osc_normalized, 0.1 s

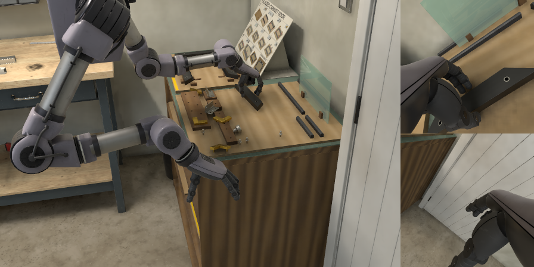R 257 -318 93, -1 -10 -100, 100 5 -2, 96, tips 15 -12 123, 26 105 124, 5 106 125, -16 106 122, -40 102 103. L 560 378 34, 0 0 -100, -99 -13 0, 45, tips 15 -17 124, 23 -77 125, 5 -76 125, -11 -40 66, -27 -38 60. Base. Camera 85 -1257 843, 13 85 -51, 98 -18 -4

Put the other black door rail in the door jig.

[0.000, 0.000, 0.000, 0.000, 0.000, 0.000, -1.00, 0.000, 0.000, 0.000, 0.000, 0.000, 0.000, 0.000, 0.000, 0.000, 0.000, 0.000, 0.000, 0.000, 0.000, 0.000, 0.000, 0.000, 0.000, 0.000, 0.000, 0.000, 0.22, 0.000, -0.006, 0.000, -0.001, 0.006, 0.000, 0.000, 0.008, 0.000, 0.000, 0.000, 0.000, 0.000, 0.000, 0.000, 0.000, 0.000, 0.000]
